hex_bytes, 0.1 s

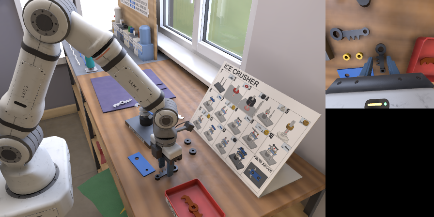R 9 624 596, 1 100 0, 57 0 -82, 38. Camera 643, 0 54 84, 100 0 0

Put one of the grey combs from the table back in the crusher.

800800809800800800911
